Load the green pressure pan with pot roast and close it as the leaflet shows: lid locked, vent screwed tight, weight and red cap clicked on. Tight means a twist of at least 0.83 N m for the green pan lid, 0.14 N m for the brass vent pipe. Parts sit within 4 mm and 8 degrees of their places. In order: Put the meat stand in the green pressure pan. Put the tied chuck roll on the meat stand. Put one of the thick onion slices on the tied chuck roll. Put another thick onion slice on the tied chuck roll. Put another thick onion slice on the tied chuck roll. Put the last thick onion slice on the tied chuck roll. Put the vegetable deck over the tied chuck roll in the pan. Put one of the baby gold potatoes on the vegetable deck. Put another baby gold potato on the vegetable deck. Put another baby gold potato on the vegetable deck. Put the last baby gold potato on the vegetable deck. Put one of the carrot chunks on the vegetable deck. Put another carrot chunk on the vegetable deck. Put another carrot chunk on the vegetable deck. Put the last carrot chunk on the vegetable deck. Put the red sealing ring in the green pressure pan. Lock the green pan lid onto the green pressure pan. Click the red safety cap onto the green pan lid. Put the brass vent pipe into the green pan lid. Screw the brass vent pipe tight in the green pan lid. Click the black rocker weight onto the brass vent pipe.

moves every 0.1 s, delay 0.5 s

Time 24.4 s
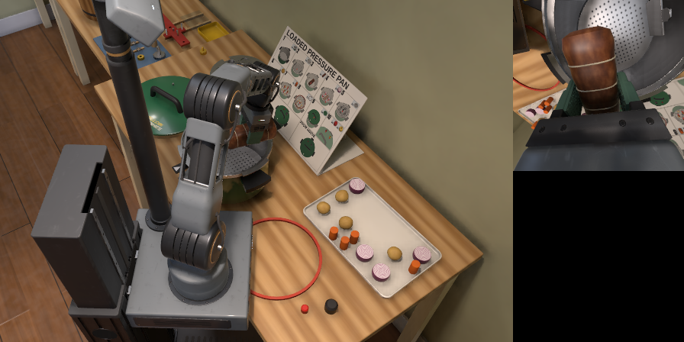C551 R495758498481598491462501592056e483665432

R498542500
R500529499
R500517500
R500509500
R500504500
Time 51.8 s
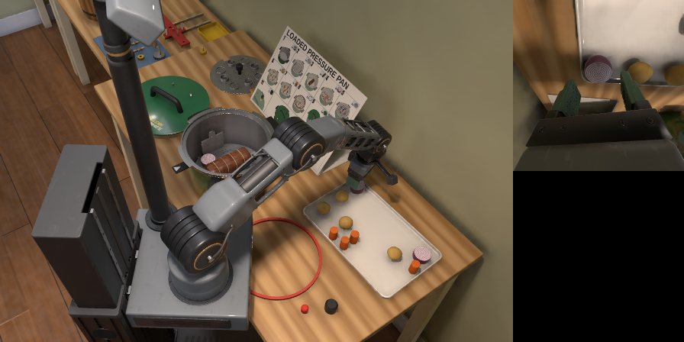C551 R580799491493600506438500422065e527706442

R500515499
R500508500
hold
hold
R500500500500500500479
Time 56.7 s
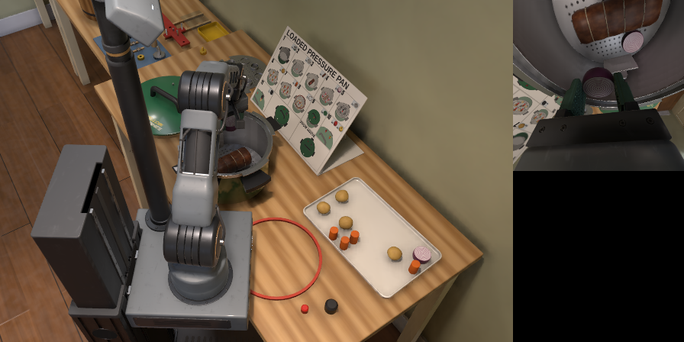C551 R481773523496600507413500451047e476677449

hold
hold
hold
R500509499
R501519498
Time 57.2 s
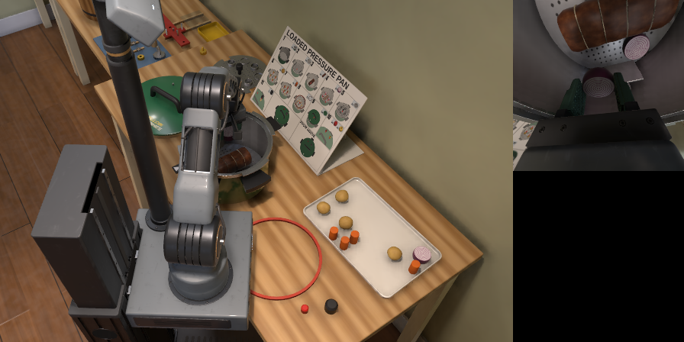C551 R480783523495600507412499452047e476681453

R501528499
R500532499
R500532499501500499500
R500528500
R500519500500500500500
R500511500500500500514
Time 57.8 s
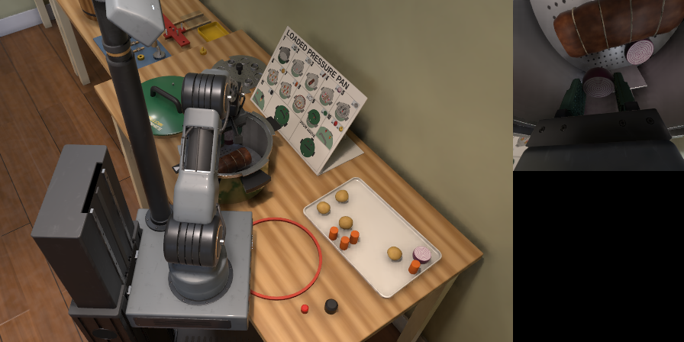C551 R480788523495600507412499452047e476683454

R501504499500500500511
R500501499
hold
R500500500
hold
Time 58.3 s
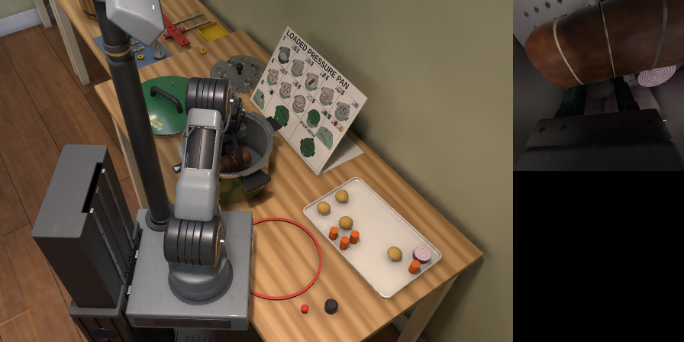C551 R480802523496600508412500452047e476691461

hold
hold
R500490500
R500478500
R501461499
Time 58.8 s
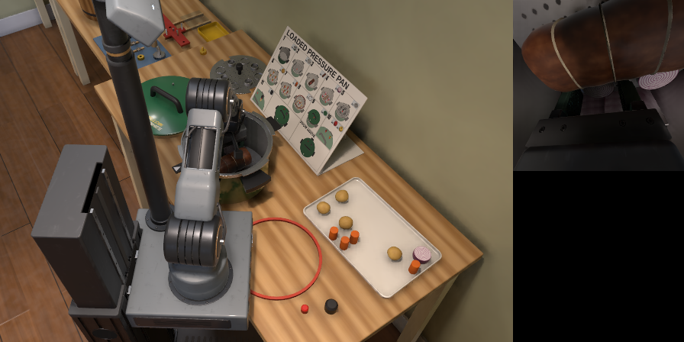C551 R480803523496600508412500452058e476691461

R503449497500501500500
R510443493500503500500
R518444488499505500508
R528451481499509500500
R537460474499512500500
R544473469499514500500
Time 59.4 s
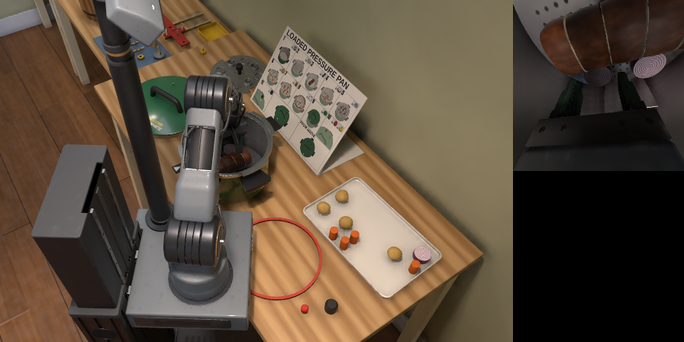C551 R480794523496600508412500452058e476686457

R549484467498515500500
R552492465498516499500
R552497465499517499500
R552500464499517500500
R553502464499517500500
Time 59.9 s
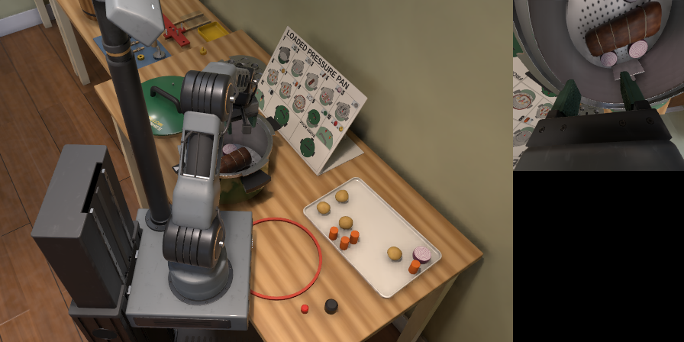C551 R492766514497600508407500463066e479671441

R553504464499517500500
R552506464498516499500
R553508464498516499500
R553509464499517500500
R553511464499517500500
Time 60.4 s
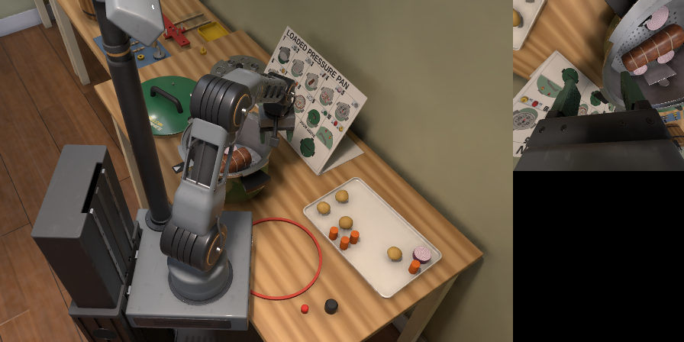C551 R519762496499600507400500492066e487665430

R553513465499516500500
R551515466499516500500
R550516466499516500500
R550518466498516500500
R550519466498516500500
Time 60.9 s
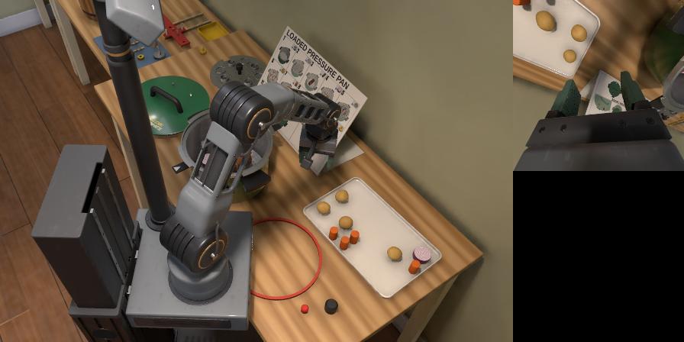C551 R547765477501600505403499523066e498667425

R551519465499516500500
R551518465499516499500
R550518465499516500500
R550519466499516500500
R550519465499516500500
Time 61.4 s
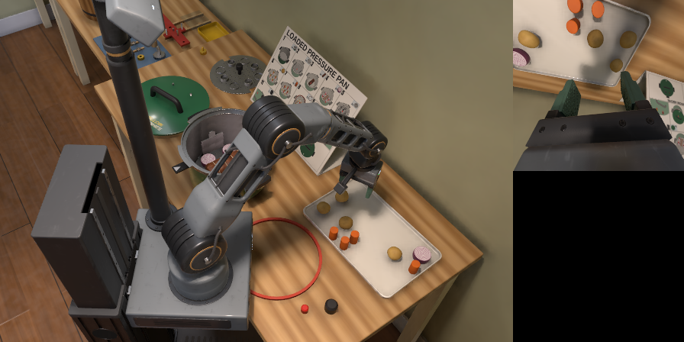C551 R574772459501600503414499550066e514674422

R547519467500515500500
R538523474500512500500
R527527481499509500500
R514528491
R504525497500501499500
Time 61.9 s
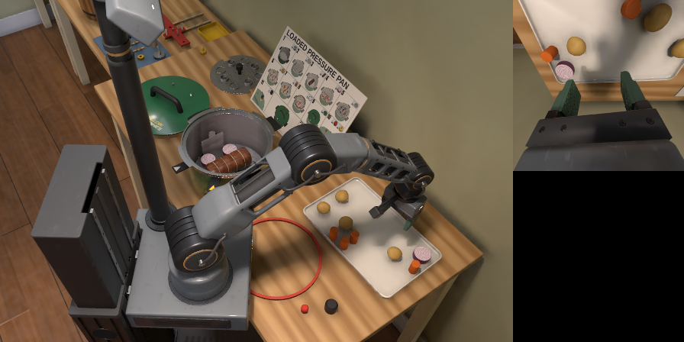C551 R601782441500600501432499574066e531690416

R500518500
R500510500
R501505501
hold
R500500500
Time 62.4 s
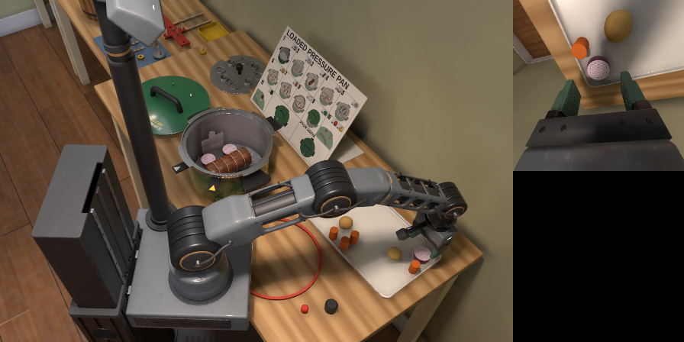C551 R618794429499600500447500585066e543710412

hold
hold
hold
R499508500
R499516499
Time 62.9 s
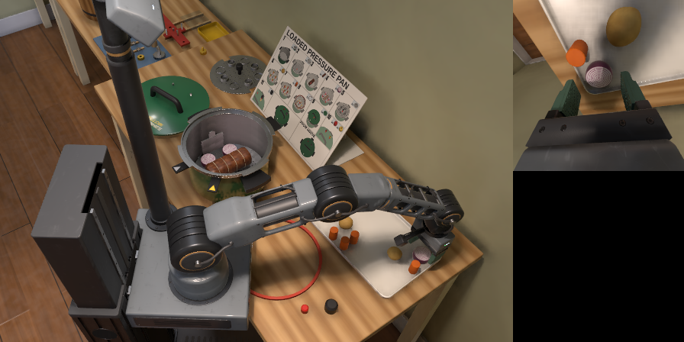C551 R619799429500600500447500585066e544713412

R499519499
R499515500
R499508500
R500503500
hold
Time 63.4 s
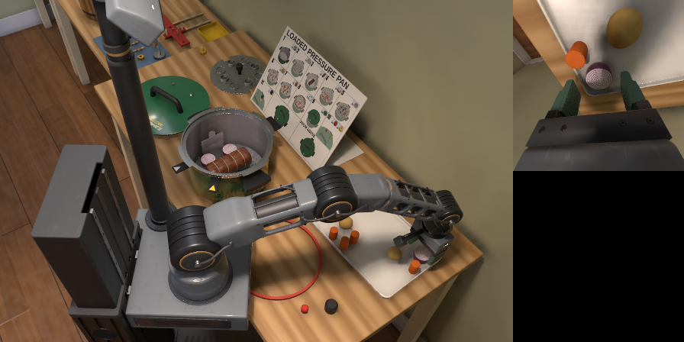C551 R618801429500600500447500585066e544714412

R500500500500500500479
R500500500
R500501500
hold
hold
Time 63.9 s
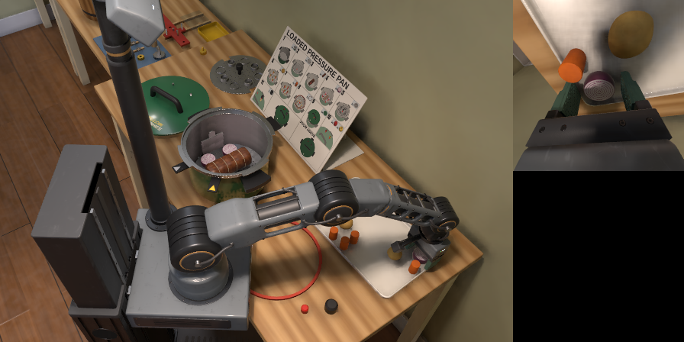C551 R618807429500600500447500585066e545718412

hold
R500500500500500500495
hold
hold
hold
R500489500
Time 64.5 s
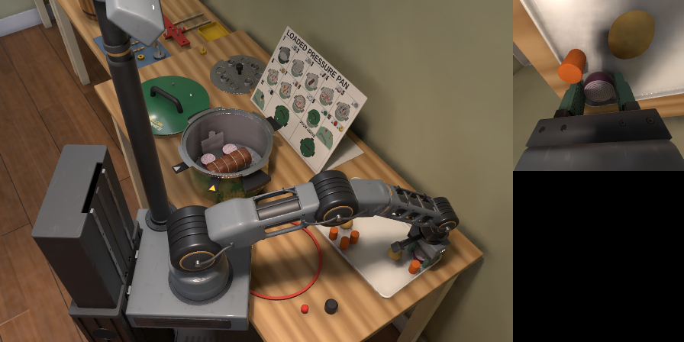C551 R618807429500600500447500585048e545718412

R500476500
R500459500
R499447499
R500438499
R499437501500501500500
R494439504500503500500
R485445509500505500500
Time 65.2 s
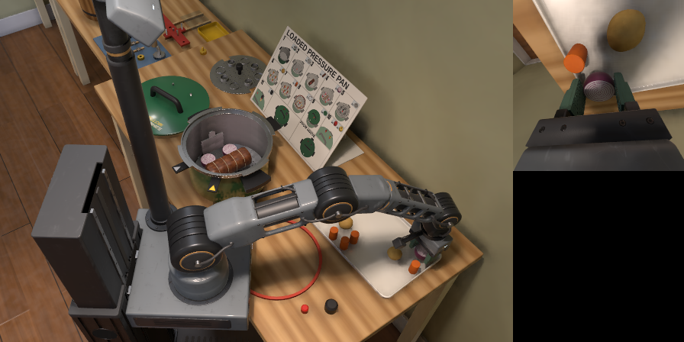C551 R618800429500600500447500585047e544715412

R470459518500510501500
R457473525500515501500
R449486530500517501500
R446495531500518500500
R445500532500519500500
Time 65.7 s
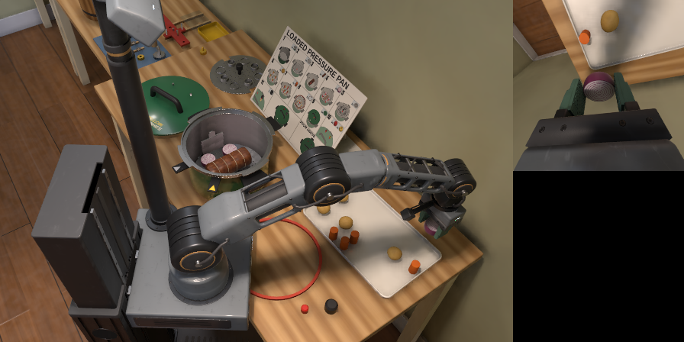C551 R616768430501600500450500587047e537697411

R444500532500519501500
R445501531500519501500
R445502532500519501500
R445501533501519501500
R445500533501519500500
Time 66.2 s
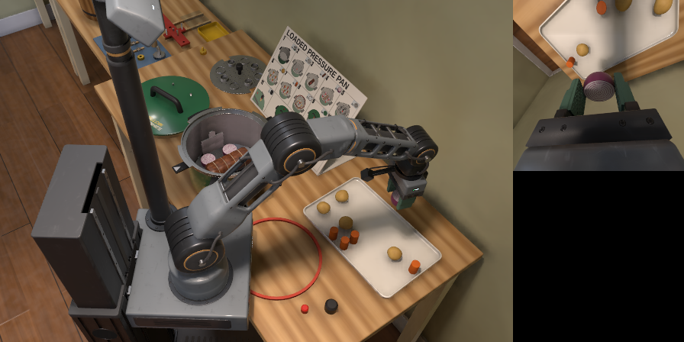C551 R592758444501600500477500597047e521677414

R444500533500519500500
R445501532500518501500
R445501533501519501500
R445501532501519500500
R444501533500519500500
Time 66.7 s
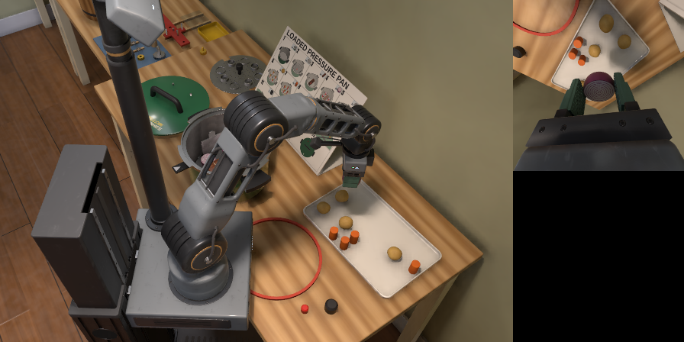C551 R562758461500600500512500599047e504667418

R444501533500519501500
R444500533500519501500
R445501532501518500500
R448511531501517500500
R455524528501516501500
